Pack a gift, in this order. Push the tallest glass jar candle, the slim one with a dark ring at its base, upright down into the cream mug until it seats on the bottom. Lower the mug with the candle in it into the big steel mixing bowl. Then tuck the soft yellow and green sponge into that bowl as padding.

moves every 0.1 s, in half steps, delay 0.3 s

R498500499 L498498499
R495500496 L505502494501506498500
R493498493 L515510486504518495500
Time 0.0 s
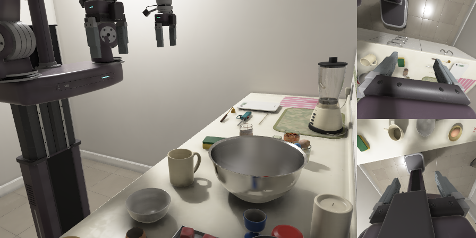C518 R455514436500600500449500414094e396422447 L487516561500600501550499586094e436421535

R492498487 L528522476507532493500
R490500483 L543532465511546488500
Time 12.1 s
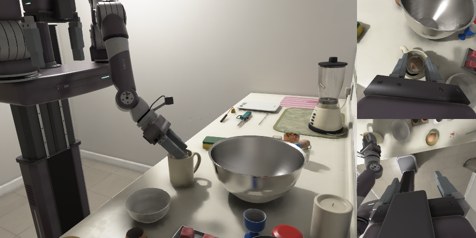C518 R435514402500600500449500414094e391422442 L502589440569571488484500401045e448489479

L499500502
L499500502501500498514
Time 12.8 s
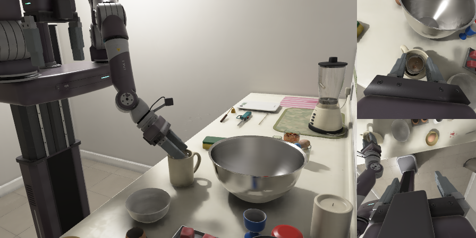C518 R435514402500600500449500414094e391422442 L502589440570571489484500401048e448489479

L498482503501500498540
L499488502500500500540
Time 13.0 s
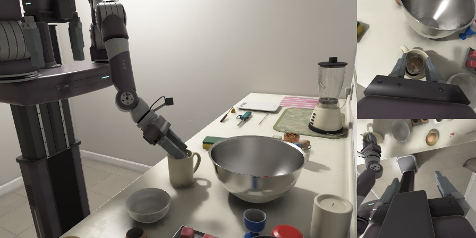C518 R435514402500600500449500414094e391422442 L502588440569571488484500401048e448488479

L500494503500500500540
L500498503500500500512
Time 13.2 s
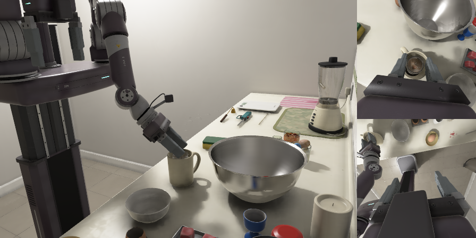C518 R435514402500600500449500414094e391422442 L502586440569571488484500401048e448487480

L499502504
L498514503
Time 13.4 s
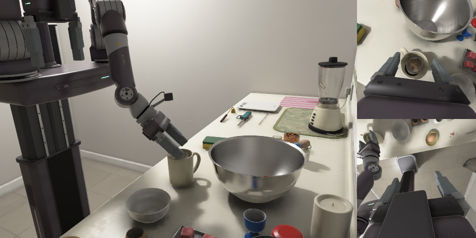C518 R435514402500600500449500414094e391422442 L502585440570571489483500401091e448485480

L498526503
L499530502
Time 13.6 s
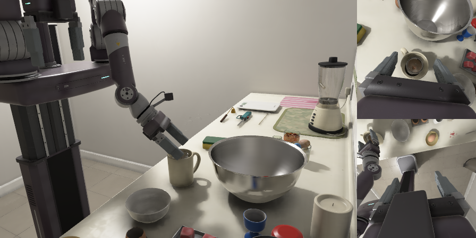C518 R435514402500600500449500414094e391422442 L502585440570571489483500401094e448485480

L499526502
L499514502
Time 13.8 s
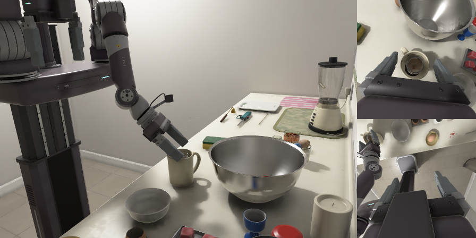C518 R435514402500600500449500414094e391422442 L502587440570571489484500401094e448487479

hold
hold
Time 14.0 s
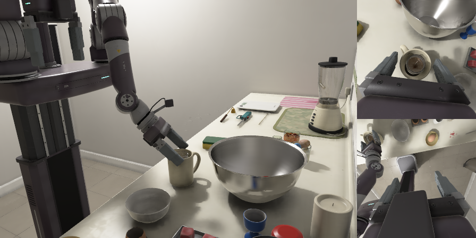C518 R435514402500600500449500414094e391422442 L502591440570571489484501401094e449490479

hold
L499498504498500499466
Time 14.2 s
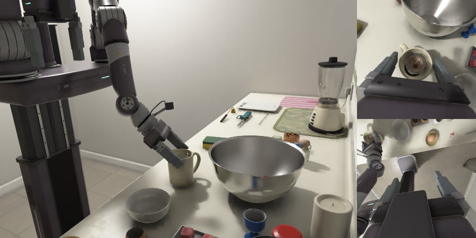C518 R435514402500600500449500414094e391422442 L502592440570571489484501401094e449491478

hold
hold
hold
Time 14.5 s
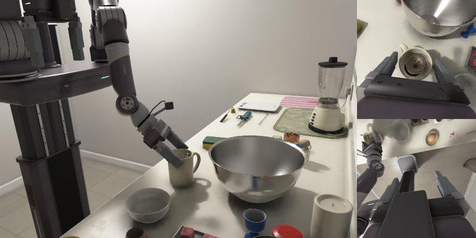C518 R435514402500600500449500414094e391422442 L502592440570571488483500401094e449491478

hold
hold
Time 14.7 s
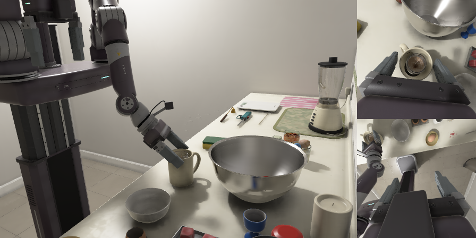C518 R435514402500600500449500414094e391422442 L502592440570571488483500401094e449492479

hold
hold
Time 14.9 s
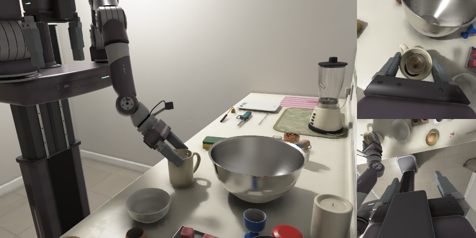C518 R435514402500600500449500414094e391422442 L502592440570571488484500401079e449492479

L499488502
L502470501
L504444498
L504418498
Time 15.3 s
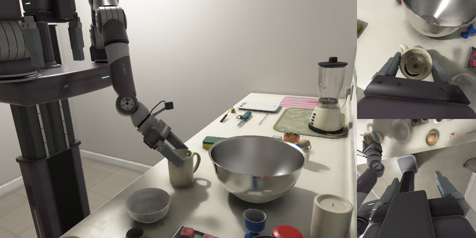C518 R435514402500600500449500414094e391422442 L502592440570571488483500401079e449491479

L507402497
L507396497
